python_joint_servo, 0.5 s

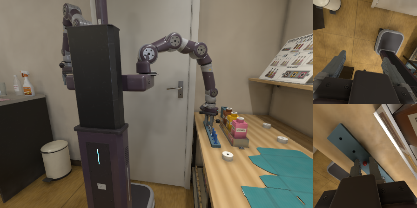R joints 68 65 28 71 0 16 -38, 214 -570 29, 0 0 -100, -50 -87 0, 23. L joints 62 3 33 115 0 29 -61, 198 442 299, 0 0 -100, 0 -100 0, 94. Torso joints 834. Base. Camera -763 -400 394, 95 19 -23, 19 -98 -1
right.servo_j([1.188, 1.130, 0.486, 1.238, 0.007, 0.285, -0.671])
right.gripper.move(0.023)
left.servo_j([1.074, 0.049, 0.579, 2.014, -0.001, 0.499, -1.073])
left.gripper.move(0.094)
torso.move(0.834)
base.move(0.000, 0.000, 0.000)

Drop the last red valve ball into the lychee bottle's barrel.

right.servo_j([1.187, 1.131, 0.486, 1.237, 0.006, 0.286, -0.670])
right.gripper.move(0.004)
